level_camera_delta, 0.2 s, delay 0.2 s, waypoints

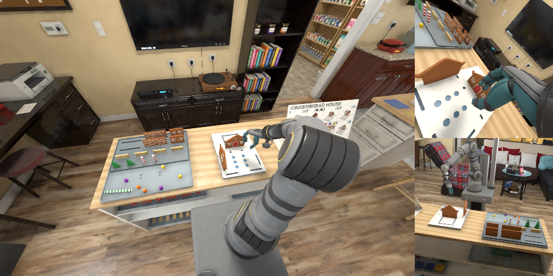R 204 542 429, -14 99 -4, -55 -4 84, 29, tips 13 19 104, 20 60 105, 5 60 105. Base. Camera 1554, 0 76 65, 100 0 0

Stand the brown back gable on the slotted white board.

R472500494501455498500t500500500i500500500m500499500 B500500500
